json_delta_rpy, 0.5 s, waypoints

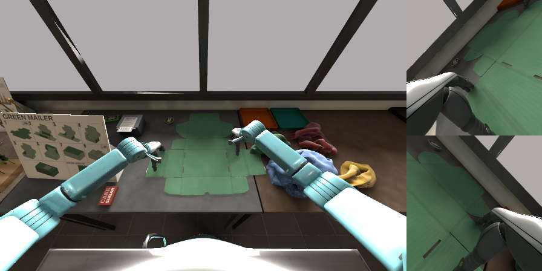R 565 -170 867, -6 -1 -100, 99 10 -6, 72, tips 15 -12 123, 15 106 123, 6 44 74. L 478 223 868, -7 0 -100, -99 8 7, 96, tips 16 12 123, 21 -106 124, 4 -107 125. Base. Head 0 49. Camera 118 0 1452, 66 0 -75, 0 -100 0

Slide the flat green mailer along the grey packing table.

{"right": {"position": {"x": -22.8, "y": 2.5, "z": -0.6}, "rotation": {"roll": 0.0, "pitch": 0.2, "yaw": 0.0}, "thumb": {"thumb_x": -0.2, "thumb_y": -0.1, "thumb_z": 0.1}, "index": {"index_x": 0.9, "index_y": -1.4, "index_z": 0.8}, "middle": {"middle_x": 0.0, "middle_y": 0.0, "middle_z": -0.8}}, "left": {"position": {"x": -19.5, "y": 2.7, "z": -1.9}, "rotation": {"roll": 0.0, "pitch": 0.4, "yaw": 0.0}, "thumb": {"thumb_x": -0.7, "thumb_y": 0.1, "thumb_z": 0.0}, "index": {"index_x": -0.1, "index_y": 0.4, "index_z": 0.6}, "middle": {"middle_x": 0.0, "middle_y": 2.0, "middle_z": 1.0}}, "base": {"forward": 0.1, "left": -0.1, "turn_left": 0.0}, "head": {"pan": 0.2, "tilt": -0.1}}
